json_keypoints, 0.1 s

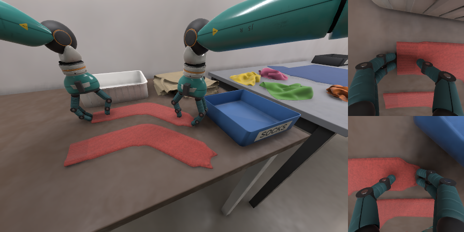R 536 12 18, 2 5 -100, -40 -92 -6, 45, tips 0 -31 146, 12 30 146, -12 30 147. L 513 346 17, 2 -3 -100, 55 -84 4, 44, tips 0 31 146, 12 -30 146, -12 -30 146. Base. Head 8 35. Camera 194 12 258, 81 11 -57, 14 -99 0
{"right": {"points": [533.5, 5.3, 138.1, 548.8, 41.4, 20.2, 523.2, -17.7, 16.5], "thumb": [0.0, -31.5, 145.5], "index": [11.5, 30.1, 146.5], "middle": [-11.5, 30.1, 146.5]}, "left": {"points": [510.4, 350.0, 137.2, 530.4, 319.1, 18.6, 495.4, 372.6, 16.0], "thumb": [0.0, 31.4, 145.6], "index": [11.5, -29.7, 146.0], "middle": [-11.5, -29.7, 146.0]}, "base": [0.0, 0.0, 0.000], "head": [0.139, 0.611]}

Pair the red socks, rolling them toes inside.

{"right": {"points": [534.4, 6.3, 136.1, 548.9, 40.8, 18.2, 524.8, -14.9, 14.5], "thumb": [0.0, -27.5, 145.5], "index": [11.5, 28.1, 146.4], "middle": [-11.5, 27.1, 146.5]}, "left": {"points": [510.6, 349.3, 133.2, 530.0, 319.0, 14.6, 496.1, 370.7, 12.0], "thumb": [0.0, 28.4, 144.6], "index": [11.5, -28.7, 146.0], "middle": [-11.5, -28.7, 146.0]}, "base": [0.1, 0.0, 0.000]}
